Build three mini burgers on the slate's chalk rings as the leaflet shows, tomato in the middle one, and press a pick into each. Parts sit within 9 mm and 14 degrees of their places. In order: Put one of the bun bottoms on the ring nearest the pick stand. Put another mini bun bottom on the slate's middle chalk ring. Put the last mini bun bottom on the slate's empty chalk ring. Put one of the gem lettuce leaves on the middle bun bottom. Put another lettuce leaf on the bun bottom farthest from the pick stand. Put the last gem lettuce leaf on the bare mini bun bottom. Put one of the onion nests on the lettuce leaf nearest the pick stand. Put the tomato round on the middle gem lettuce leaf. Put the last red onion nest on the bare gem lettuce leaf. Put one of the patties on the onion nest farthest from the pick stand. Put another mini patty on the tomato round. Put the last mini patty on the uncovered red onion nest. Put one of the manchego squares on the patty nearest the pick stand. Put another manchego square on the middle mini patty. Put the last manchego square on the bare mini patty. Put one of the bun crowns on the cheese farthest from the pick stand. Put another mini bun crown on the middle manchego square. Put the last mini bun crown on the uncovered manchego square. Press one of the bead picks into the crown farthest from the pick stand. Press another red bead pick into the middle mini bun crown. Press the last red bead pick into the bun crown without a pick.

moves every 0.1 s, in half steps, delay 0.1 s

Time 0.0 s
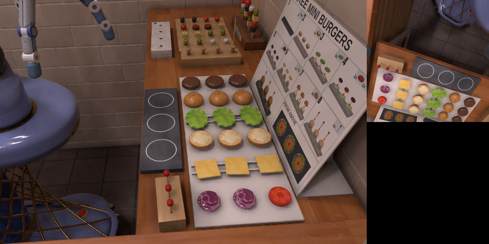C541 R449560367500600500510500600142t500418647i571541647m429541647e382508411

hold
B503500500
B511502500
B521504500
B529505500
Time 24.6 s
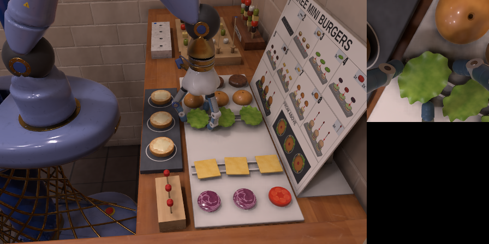C541 R509633409500600500600500509066t500459647i536521647m464521647e447517415

Rt500505500i496498500m505497500
Rt500501500i499499500m502499500
Rt500502499i497498499m503498498
hold
R500496500m503498499
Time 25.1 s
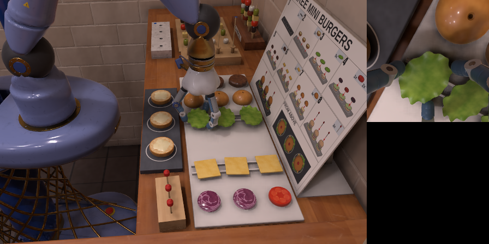C541 R509633409500600500600500509063t500461647i535520647m466520647e447517415

R500486500
R499472499
R500460500
R500464500
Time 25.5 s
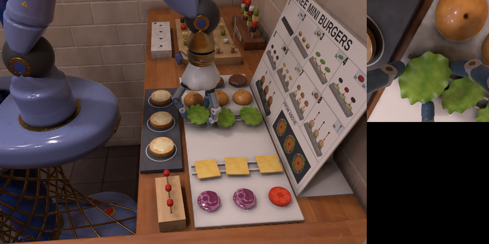C541 R508629409500600500600500509063t500461646i535520646m466520647e445516415

R500482500
R500496500500500500500
hold
hold
R486500499500484500500
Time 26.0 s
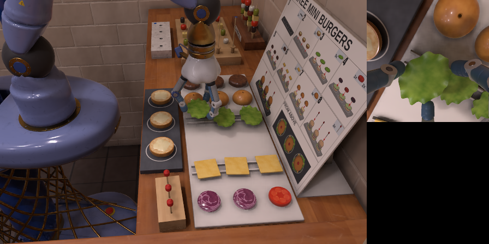C541 R509625409500600500600500509063t500461646i535520646m466520647e443515415

R473500497500468500500
R469500495500466500500
R468500497500464500500
R468500497500464500500
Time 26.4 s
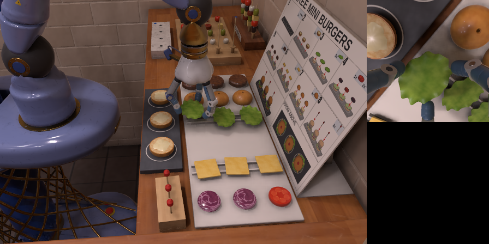C541 R504625409500600500596500528063t500461646i535520646m466520647e439513414

R468500497500464500500
R468500497499464501500
R469500495499466501500
R469500495501466501500
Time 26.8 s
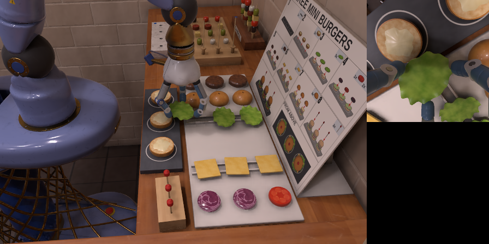C541 R497626408501600499584500554063t500461646i535520646m466520647e433511413

R469500495501464501500
R468500497500464500500
R469500498500466500500
R469502495499466501500
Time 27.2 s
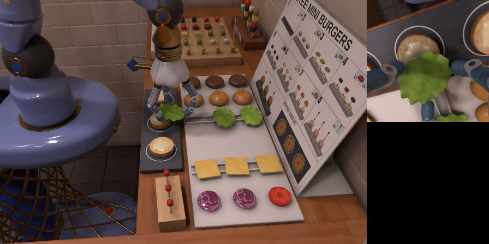C541 R489626407501600500564499577063t500461646i535520646m466520647e426510413

R472506496499466501500
R480516499500472500500
R490522501500482500500
R497516500501492501500
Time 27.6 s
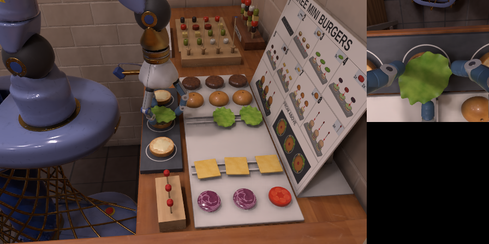C541 R484628407501600500546500589063t500461646i535520646m466520647e424509413

hold
R499500499500500500500
hold
Ri498499500m502498500
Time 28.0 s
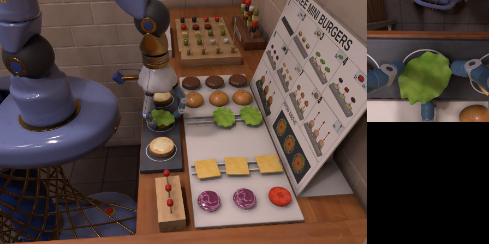C541 R483630406500600500543500590063t500461646i535520646m466520647e426509413

Rt500501500i499500500m501499500
R500502500t500499500i501500500m499500500
Rt500498500i501500500m499501500
R501496499t500498500i502501500m498501500
R503478500500506500500t500497500i503501500m498502500
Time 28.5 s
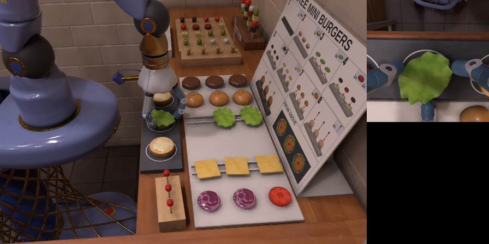C541 R483630406500600500543500590066t500459647i536520647m465520647e426509413

R508464500500514500500t500496500i503502500m496502500
R525468501500524500500
R544480504500534500500
R552492504500536500500i501501500
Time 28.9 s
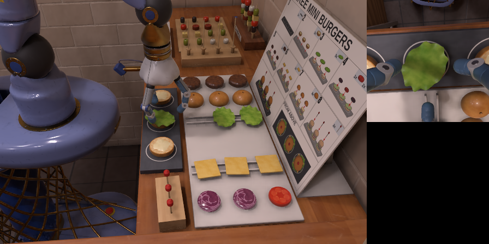C541 R487623407500600500555500583073t500455647i538522647m461522647e425509413

R552500504500536500500
R554502506500538500500
R555502504500538500500
R555500504500536497500
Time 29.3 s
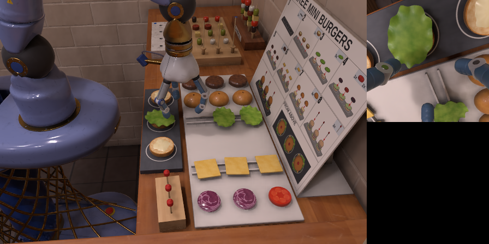C541 R499623408499600500577501564074t500455647i539523646m461522647e436512413

R554500503500536497500
R552502504500536500500
R554502506500538500500e542518514
R554500506500536497500
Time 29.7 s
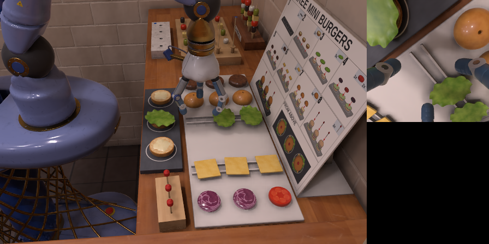C541 R511624409499600500592501540074t500455647i539523646m461522647e445516414

R554500506500536497500
R554502503501536499500
R548502503500534500500
R530500503499520499500
